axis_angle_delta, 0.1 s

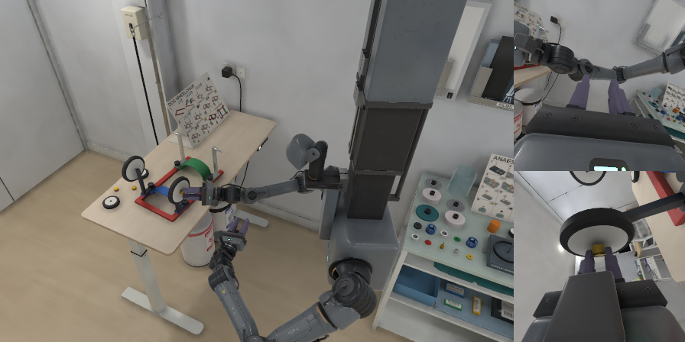R 672 -321 1054, 99 11 10, 9 16 -98, 23. L 408 -166 1057, -30 -95 11, -93 32 20, 36. Base. Camera 280 853 2228, 5 -75 -66, -100 -6 -1

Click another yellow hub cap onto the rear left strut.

right position: 0.1 -0.1 0.1; gripper: 3.8
left position: 0.0 0.0 0.0; rotation: -0.86 -0.50 0.03 0.1
base: 0.0 0.0 0.0
